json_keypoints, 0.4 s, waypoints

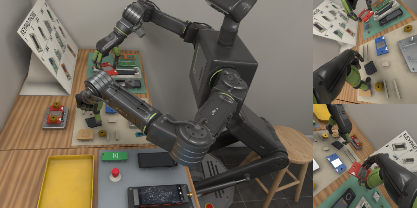R 464 4 121, 1 0 -100, 88 48 1, 41, tips 16 19 125, 24 74 126, 6 74 125, -10 43 56, -22 42 51. L 487 213 46, 0 0 -100, -44 90 0, 38, tips 15 -10 114, 15 -83 115, 7 -44 74, -10 -40 66, -21 -39 59. Camera 374 932 656, -11 -79 -60, -99 4 12
{"right": {"points": [462.8, 4.1, 241.4, 437.4, -10.5, 121.1, 490.5, 18.8, 121.6], "thumb": [16.0, 18.9, 124.5], "index": [24.0, 74.5, 125.6], "middle": [6.4, 74.5, 125.2], "ring": [-10.2, 42.7, 56.1], "little": [-22.0, 42.2, 50.8]}, "left": {"points": [487.3, 212.9, 165.9, 474.3, 239.5, 46.1, 499.7, 187.3, 45.8], "thumb": [15.2, -10.5, 114.0], "index": [14.8, -83.4, 115.2], "middle": [6.6, -43.6, 74.1], "ring": [-9.5, -40.2, 66.1], "little": [-21.1, -39.1, 59.3]}}

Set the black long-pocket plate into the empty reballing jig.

{"right": {"points": [462.9, 4.0, 241.5, 443.9, -7.0, 121.3, 484.1, 15.1, 121.7], "thumb": [17.9, 41.0, 119.5], "index": [22.7, 62.6, 123.4], "middle": [6.1, 63.9, 122.2], "ring": [-10.5, 42.1, 55.9], "little": [-21.6, 42.2, 50.6]}, "left": {"points": [493.5, 204.0, 143.9, 480.4, 230.5, 24.1, 505.9, 178.4, 23.8], "thumb": [15.4, -10.4, 114.0], "index": [14.7, -83.5, 115.2], "middle": [6.6, -43.7, 74.2], "ring": [-9.5, -40.2, 66.2], "little": [-20.6, -39.1, 58.6]}}
